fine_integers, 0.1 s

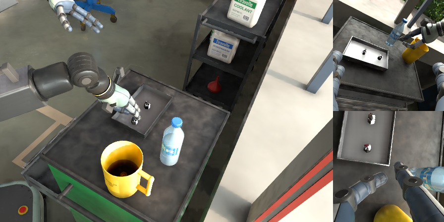R 757 -104 1118, 46 16 -87, 78 -54 32, 13, tips 0 -10 144, 12 16 157, -12 23 157. L 662 201 1226, 51 -77 -37, -64 -63 43, 126, tips 0 75 145, 12 -74 147, -12 -74 147. Camera 654 -607 1720, 27 60 -75, 95 -29 10
75679,-10448,111766,25695,14521,7543,1266,0,-1035,14351,1151,1607,15703,-1152,2273,15737,66248,20086,122561,20491,-5264,10689,12610,0,7516,14544,1151,-7410,14652,-1152,-7410,14652

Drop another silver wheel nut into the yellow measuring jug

77193,-5942,107104,26474,12609,8421,1274,0,-1016,14400,1152,2060,15753,-1151,2283,15737,66269,20068,122553,20491,-5272,10694,12610,0,7515,14544,1151,-7410,14652,-1151,-7410,14652
